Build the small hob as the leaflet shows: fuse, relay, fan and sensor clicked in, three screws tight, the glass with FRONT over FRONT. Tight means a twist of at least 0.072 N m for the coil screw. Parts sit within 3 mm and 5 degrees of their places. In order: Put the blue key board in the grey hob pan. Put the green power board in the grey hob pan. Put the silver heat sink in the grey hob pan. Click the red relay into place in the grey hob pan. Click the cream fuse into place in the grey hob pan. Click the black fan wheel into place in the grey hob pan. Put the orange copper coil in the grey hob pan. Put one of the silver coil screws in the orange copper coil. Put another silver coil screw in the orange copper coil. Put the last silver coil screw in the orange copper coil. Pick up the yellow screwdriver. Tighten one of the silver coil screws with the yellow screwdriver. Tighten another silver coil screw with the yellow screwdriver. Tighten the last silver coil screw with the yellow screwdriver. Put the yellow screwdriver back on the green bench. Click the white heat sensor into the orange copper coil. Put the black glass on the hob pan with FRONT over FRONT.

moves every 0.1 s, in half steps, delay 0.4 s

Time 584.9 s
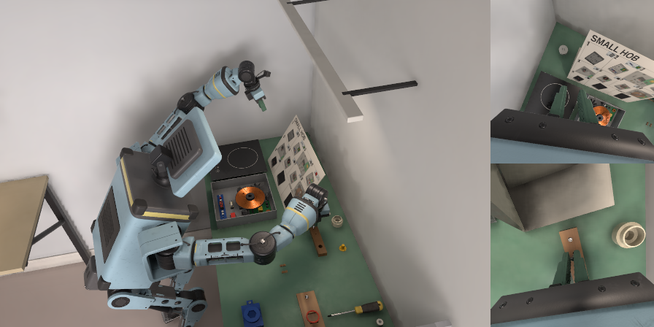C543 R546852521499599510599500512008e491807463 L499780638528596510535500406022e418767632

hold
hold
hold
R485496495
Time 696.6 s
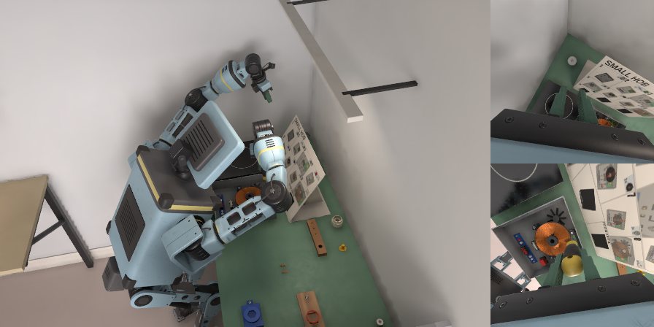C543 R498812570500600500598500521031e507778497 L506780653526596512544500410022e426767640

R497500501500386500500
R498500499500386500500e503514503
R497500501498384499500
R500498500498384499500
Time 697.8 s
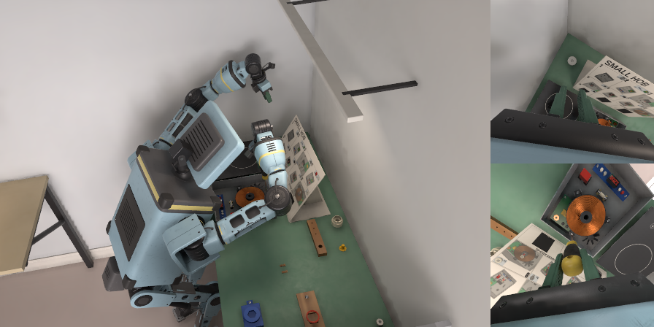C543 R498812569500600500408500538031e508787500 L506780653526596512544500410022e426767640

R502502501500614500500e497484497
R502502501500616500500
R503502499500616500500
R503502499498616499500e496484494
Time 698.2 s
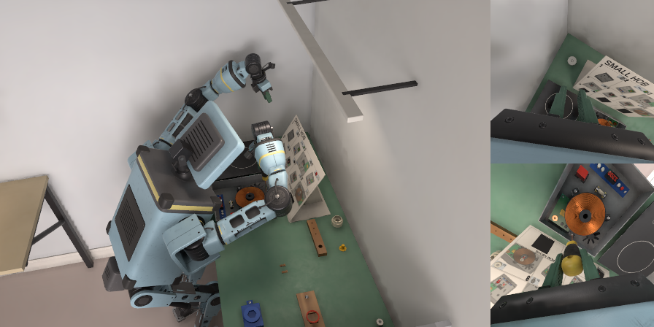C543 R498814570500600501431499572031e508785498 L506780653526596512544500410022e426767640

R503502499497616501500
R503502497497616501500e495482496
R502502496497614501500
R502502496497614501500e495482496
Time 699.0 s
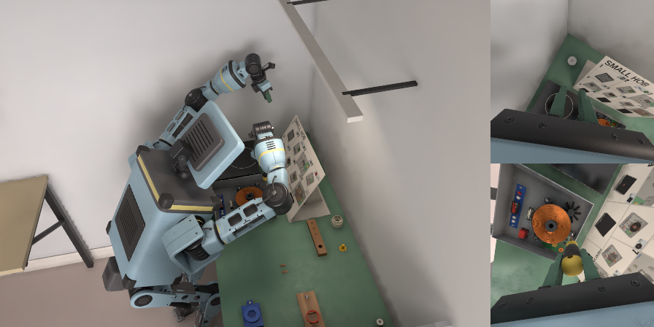C543 R498814570500600502583499556031e507778496 L506780653526596512544500410022e426767640

R500504496497614503500e492480499
R498504495497614501500
R498504495497616501500
R497504497497616501500e488476502
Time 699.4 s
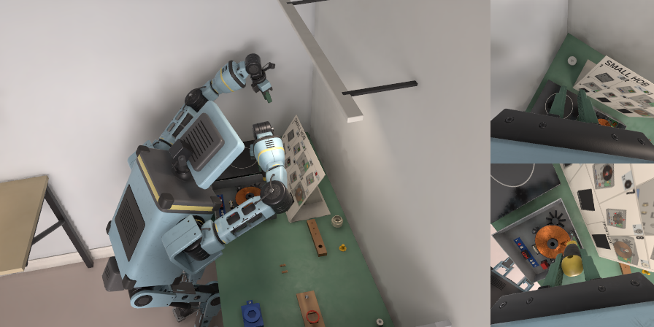C543 R498814570501600502596500472031e506774494 L506780653526596512544500410022e426767640

R499504497497616503500
R497504497497614501500e487474501
R497504497497606501500
R499504497497568501500
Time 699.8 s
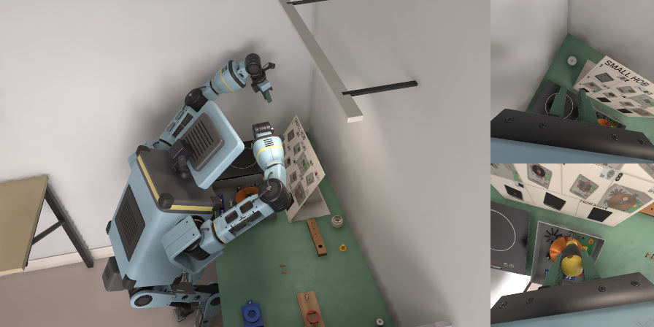C543 R498814569501600502541501409031e504769493 L506780653526596512544500410022e426767640

hold
hold
hold
R499496497
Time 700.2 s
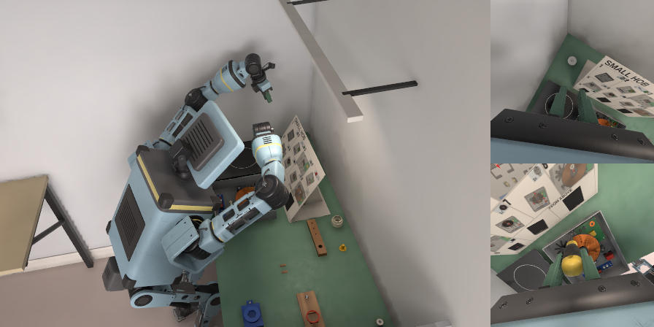C543 R498814569500600502463501407031e502765492 L506780653526596512544500410022e426767640

R499488497497492501500
R499488497496452500500e498500506
R499494502498406499500e504512506
R501498503500386500500
R502500501499386502500
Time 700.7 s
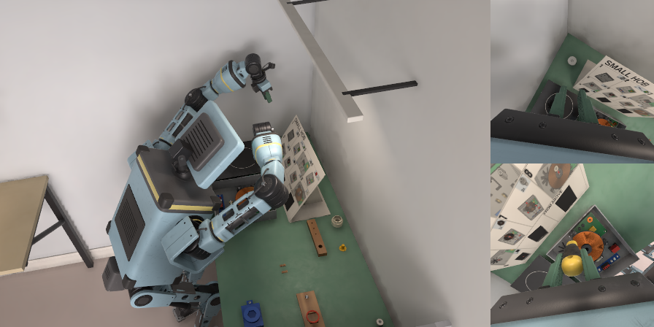C543 R498813569500600501460501409031e502765493 L506780653526596512544500410022e426767640

R502500501497386501500e509522504
R499500502498384499500
R498498504500384500500
R499500502500384500500e507518505
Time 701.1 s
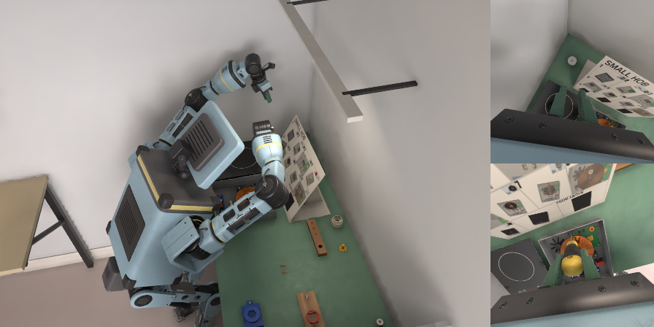C543 R498812569500600500526500403031e504769494 L506780653526596512544500410022e426767640

R501500503500384500500
R499500502498386499500
R497500501497386501500e504520511
R499500502498384499500
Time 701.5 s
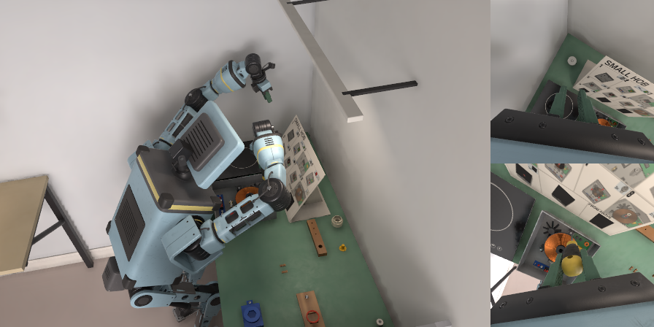C543 R498812569500600500590500457031e505774495 L506780653526596512544500410022e426767640

R499498502500384500500e504516506
R498500499500384500500
R498500499500384500500e503510503
R497500501498386499500
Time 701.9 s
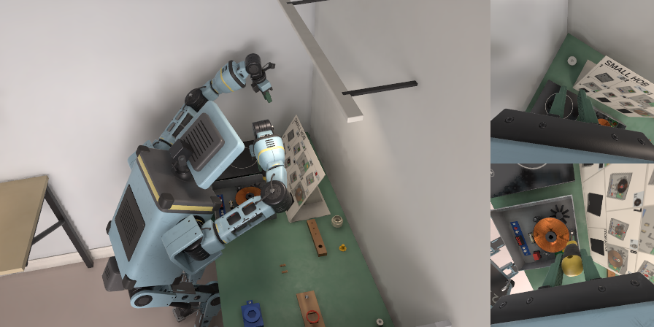C543 R498812570500600500591500541031e507778497 L506780653526596512544500410022e426767640

R497498501498386499500
R498500499497384501500e502514505
R498500499497384501500
R498498499500384500500
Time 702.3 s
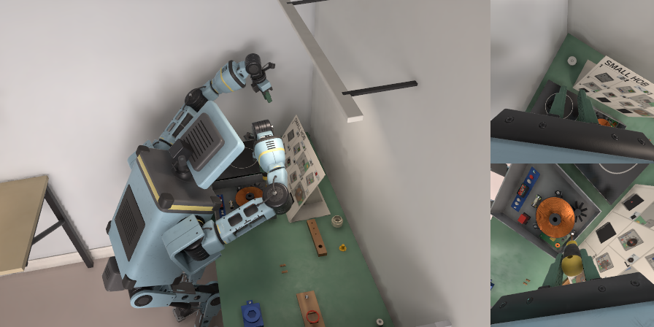C543 R498812570500600500527500596031e507781498 L506780653526596512544500410022e426767640

R500500500500384500500e503512499
R501502498500392500500
R501508498500434500500e502502494
R500514500500484500500e502498496
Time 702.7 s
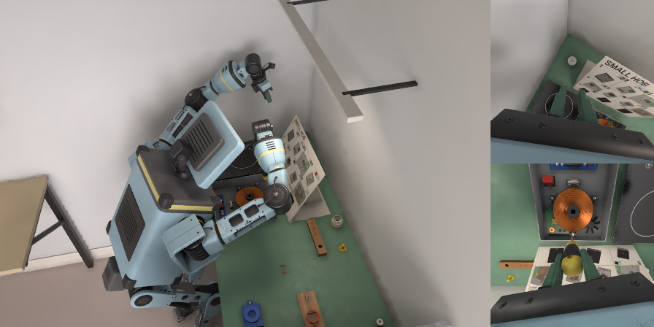C543 R498812570500600500444500583031e508785499 L506780653526596512544500410022e426767640

R500510500500544500500e501494494
R500504500500592500500e498490499
R502502501500612500500
R502502501500614500500e496484498
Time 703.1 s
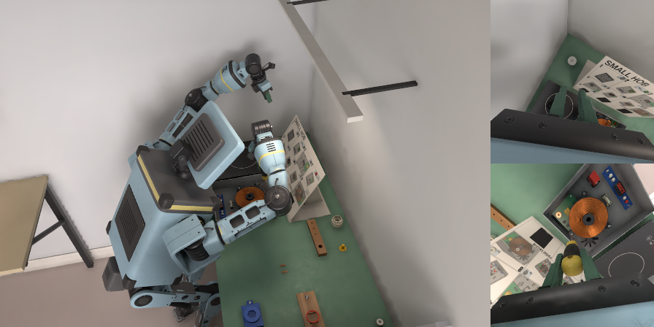C543 R498813569500600500406500535031e508786499 L506780653526596512544500410022e426767640

R503502499500616500500
R503502499498616499500e495482496
R503502499497616501500
R503502499497616501500e494482498
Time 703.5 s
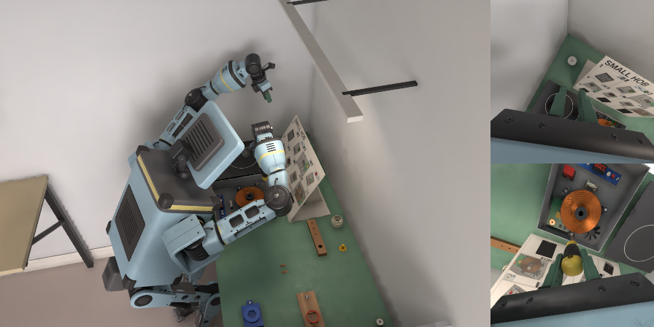C543 R498814570500600501448499585031e508783498 L506780653526596512544500410022e426767640

R502502496498616499500
R502504496498616499500
R502504496497616501500e494482498
R502504496497614501500
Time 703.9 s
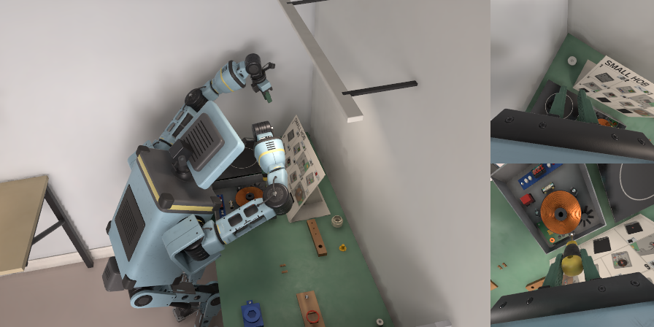C543 R498814570500600501532499595031e507780497 L506780653526596512544500410022e426767640

R502504496497614501500e492478499
R500504496497616501500
R501504494497616501500e491476496
R500504496497614501500
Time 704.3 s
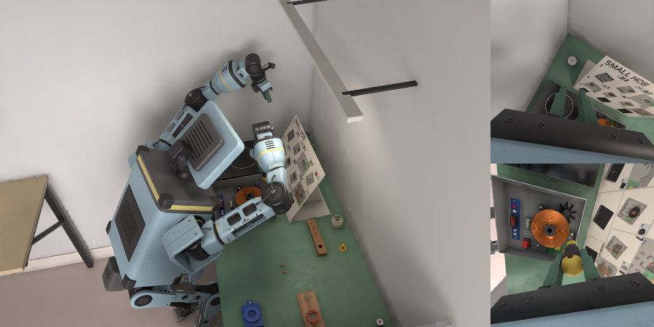C543 R498814570500600502593499536031e506776495 L506780653526596512544500410022e426767640

R500504496497616501500
R498504495497616501500e488476502
R498504495497614501500
R497504497497614501500e485472500
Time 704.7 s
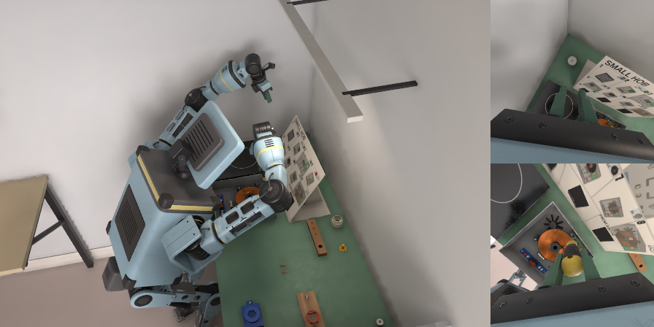C543 R498814570500600502588501453031e505771493 L506780653526596512544500410022e426767640

R499504497497616501500
R499504497497608501500
R499504497497568501500
hold
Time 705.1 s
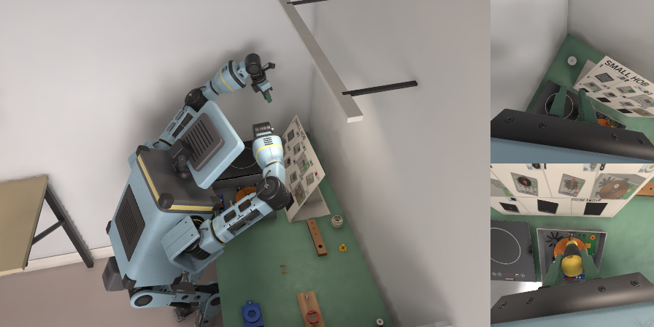C543 R498814569500600502521502402031e503766492 L506780653526596512544500410022e426767640

hold
hold
R499496497
R498488499496490500500e501506507
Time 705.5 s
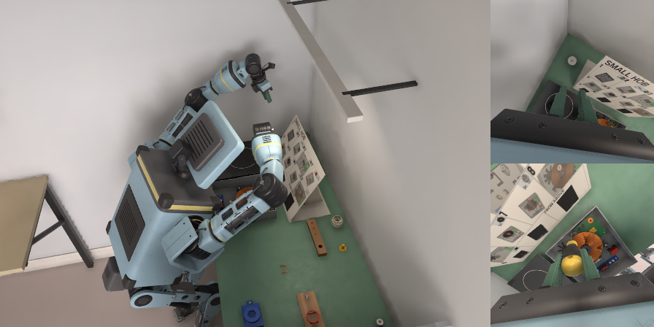C543 R498814569500600502459502409031e501763492 L506780653526596512544500410022e426767640

R498488499496450500500e509520510
R499496502498408499500e514528504
R502498501500390500500
R502498501499386502500
R502500501497388501500e505512504
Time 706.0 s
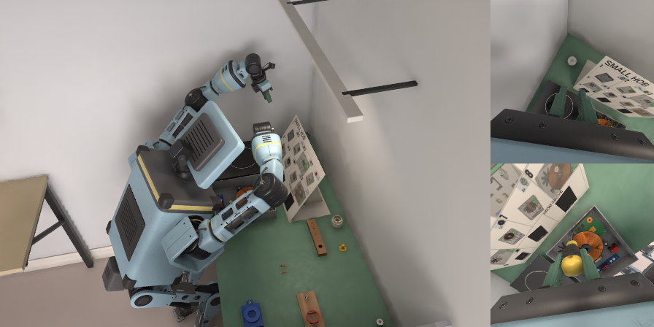C543 R498812569500600500466500406031e502765493 L506780653526596512544500410022e426767640

R501500503498392499500
R498498504500392500500e505514504
R499500502499388502500
R500500500498386499500e506518507
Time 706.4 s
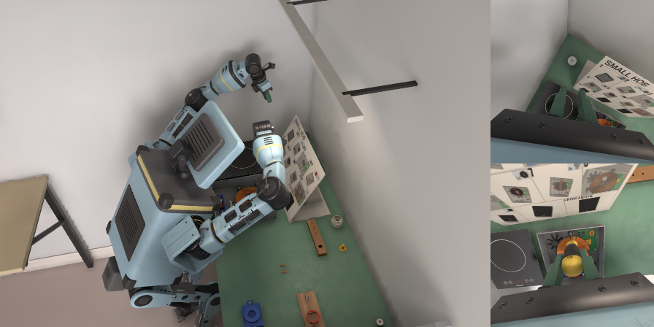C543 R498812569500600500545500411031e504770494 L506780653526596512544500410022e426767640

R499500502500384500500
R499498502500384500500e506518507
R499500502498386499500
R497500501498384499500e502514510
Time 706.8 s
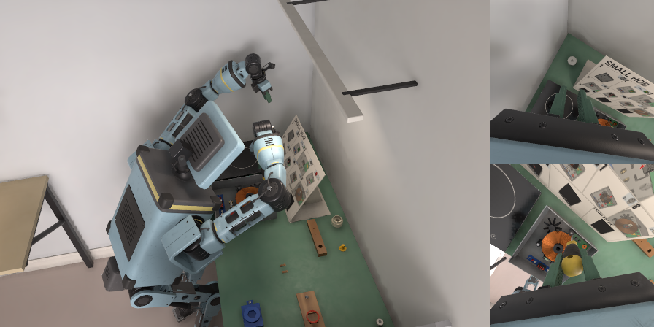C543 R498812569500600500596500473031e506774495 L506780653526596512544500410022e426767640

R497500501497384501500
R498498499499386502500e503512503
R497500501500384500500
R498500499500384500500
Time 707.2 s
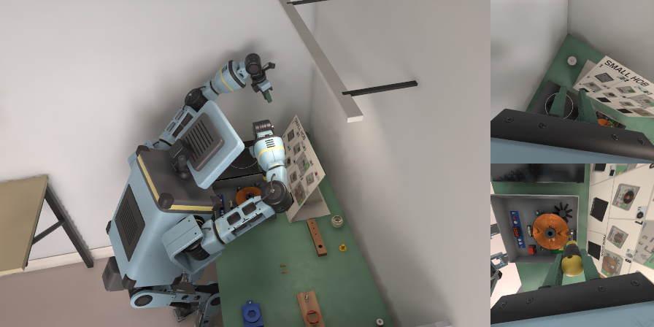C543 R498812570500600500583500556031e507778497 L506780653526596512544500410022e426767640

R497500501498384499500e502514505
R500500500498384499500
R498500499500384500500
R498500499499386502500e502514505
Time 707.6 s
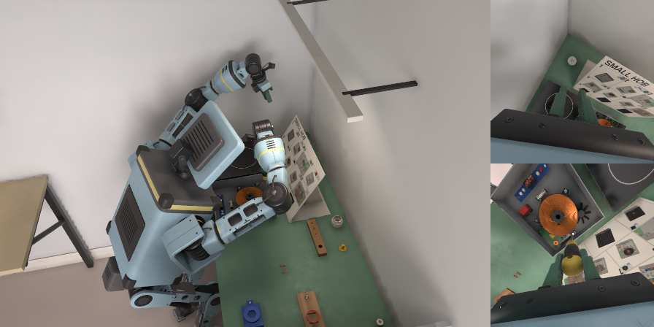C543 R498812570500600500510500600031e507782498 L506780653526596512544500410022e426767640

R501500498498388499500
R500504500500424500500e502502496
R500514500e501492492
R500512500500530500500e499482487
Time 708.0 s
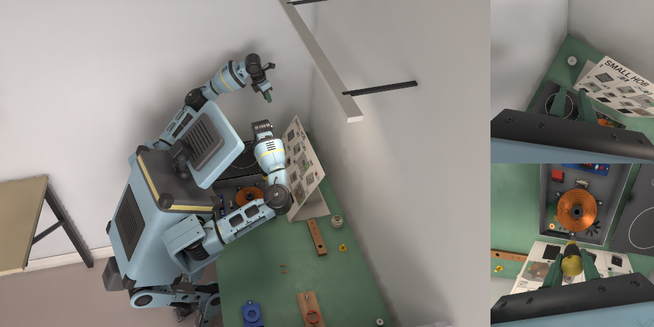C543 R498812570500600500430500572031e508785499 L506780653526596512544500410022e426767640

R500506500500578500500e497480492
R500504500500602500500
R502502501500606500500
R503502499499606502500e496484498
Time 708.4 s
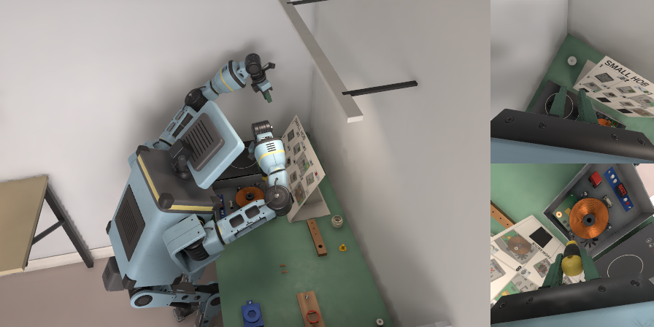C543 R498814570500600501407500538031e508784498 L506780653526596512544500410022e426767640

R503502499499608502500
R501504498498608499500e494482498
R501504498498606499500
R503504497497606501500e494482498
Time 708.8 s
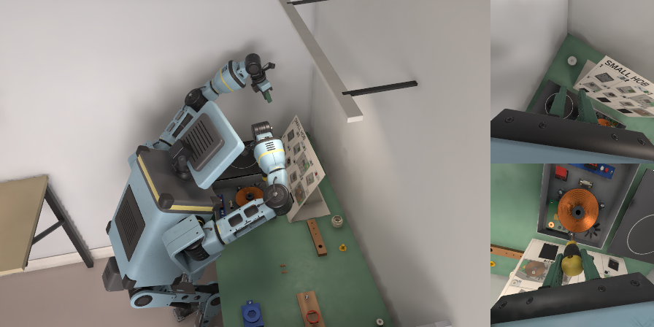C543 R498814570500600501457499591031e508781497 L506780653526596512544500410022e426767640

R503504497497606501500
R502504496497606501500
R502504496497606501500e492480499
R502504496497606501500
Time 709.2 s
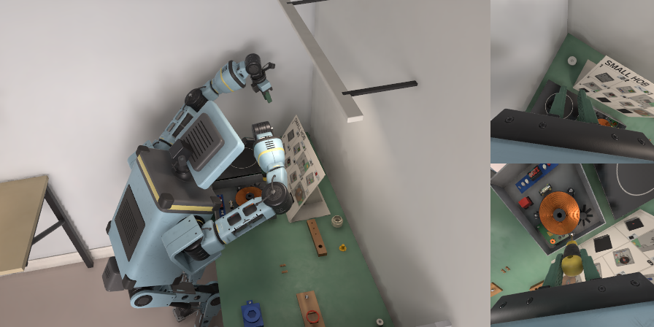C543 R498814570500600502536498593031e507777495 L506780653526596512544500410022e426767640

R502504496496608500500
R500504496496608500500e489476500
R501504494497608501500
R501504494497608501500
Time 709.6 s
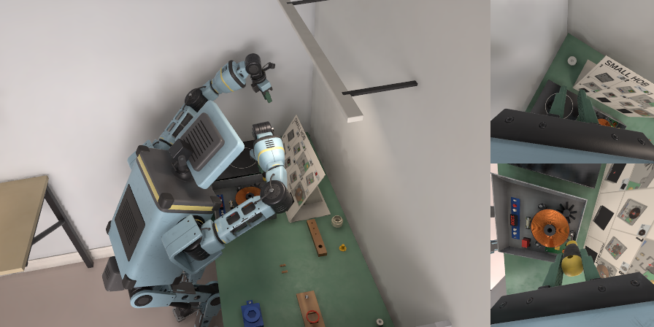C543 R498814570500600502592499539031e506773494 L506780653526596512544500410022e426767640

R500504496497608501500e487476499
R502504496497610501500
R500504496497608501500e485472500
R502504496496574498500
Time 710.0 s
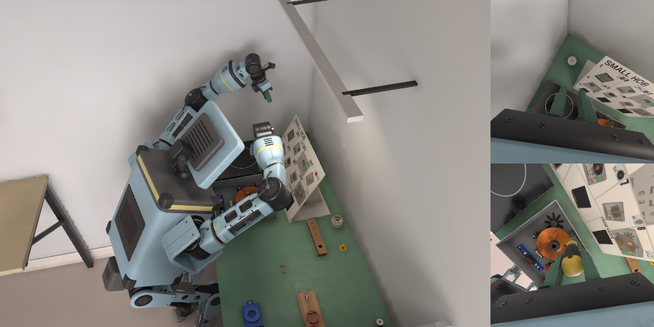C543 R498814569500600502592501462031e504769493 L506780653526596512544500410022e426767640

R501504498496532498500
R502504496496512498500
hold
hold
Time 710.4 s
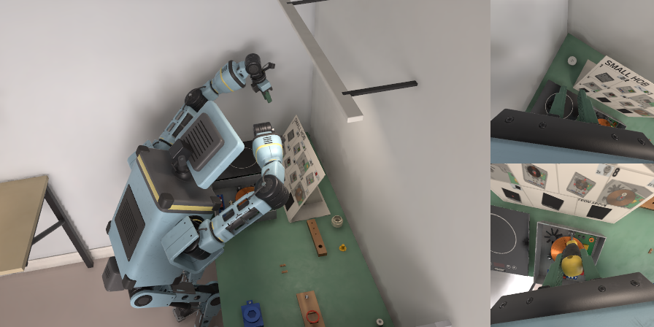C543 R498814569499600502542502409031e501764492 L506780653526596512544500410022e426767640

R503496499496498498500
R503488499496492498500
R501474498496492498500
R497468501498490499500
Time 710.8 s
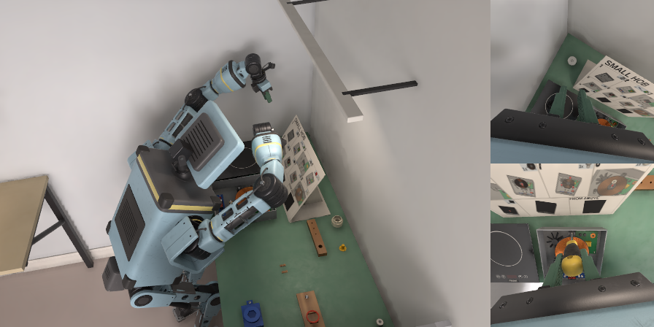C543 R498814569500600502536502407031e501764492 L506780653526596512544500410022e426767640

R494480504500478500500
R489494504500464500500
R484498506500446500500
R481498509500428500500e502510512
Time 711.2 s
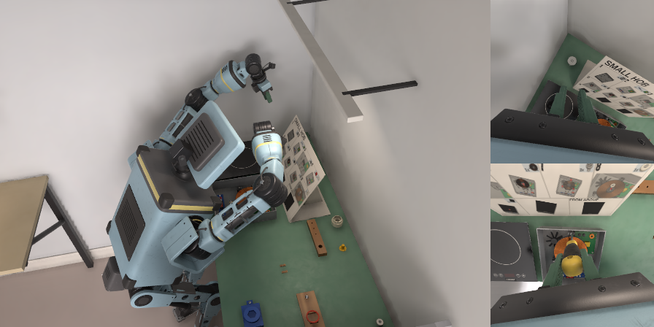C543 R498810569500600500540500408031e500762493 L506780653526596512544500410022e426767640

R474498511497412501500e500510515
R471500512497402501500e502516520
R470498513500394500500e502518520
R468498513500392500500e501518522
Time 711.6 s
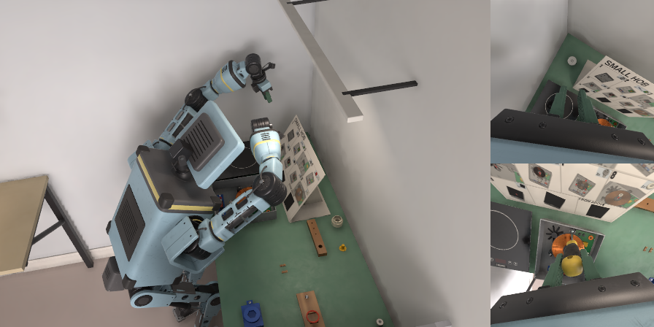C543 R496808570500600501568500426031e501764495 L506780653526596512544500410022e426767640

R468498514500392500500e501518524
R468498514497392501500e499518523
R468498513498390499500e498520525
R467498512500390500500e497516523
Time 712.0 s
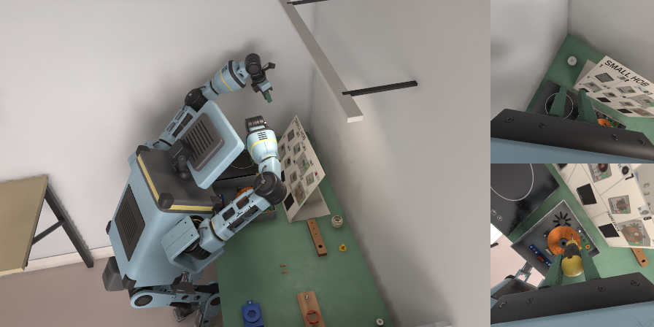C543 R490808573500600500600500493031e501768499 L506780653526596512544500410022e426767640

R467498512500392500500e497518523
R467498510497392501500e493514525
R469500511497392501500e488496517
R468498513500392500500e487490514
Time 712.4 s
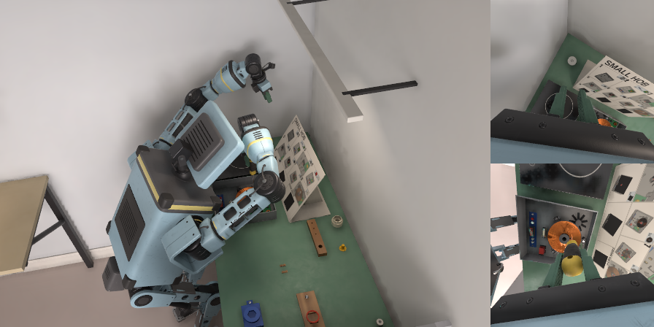C543 R483808576500600500573500568031e501772504 L506780653526596512544500410022e426767640

R469496511500394500500e491506520
R470498509500398500500e490496513
R475500509500408500500e489492511
R476498509500418500500e491502516
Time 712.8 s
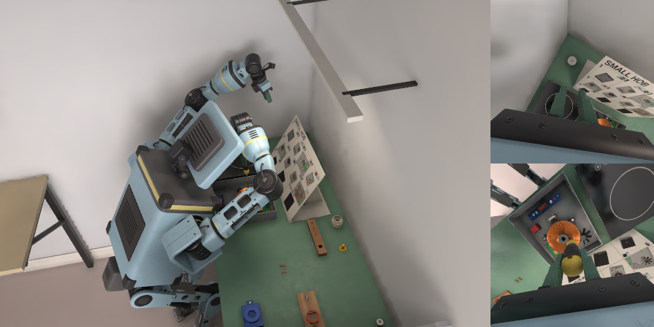C543 R476808578500600500501500600031e499772509 L506780653526596512544500410022e426767640

R480498507499430502500e495510517
R484500506499440502500e494500508
R487500505500452500500e490484502
R490498502500462500500e493488501
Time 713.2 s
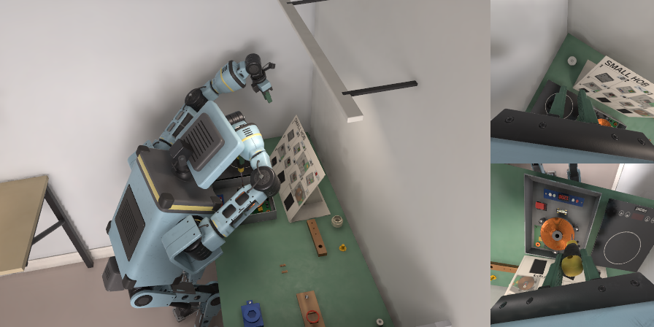C543 R469807580500600500433500575031e497773512 L506780653526596512544500410022e426767640

R493498501500474500500e497498503
R496500500500486500500
R497500501500494500500
R500500500
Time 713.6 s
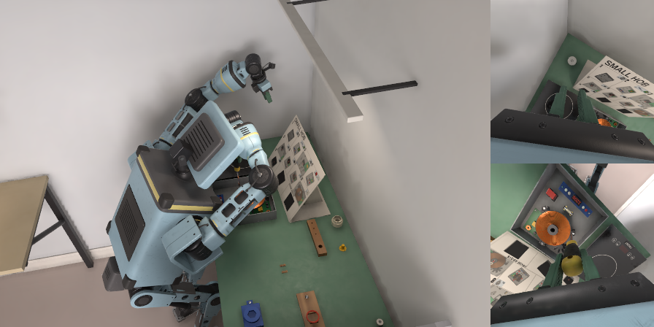C543 R466807582500600500409500541031e495771514 L506780653526596512544500410022e426767640

hold
hold
hold
R500510504
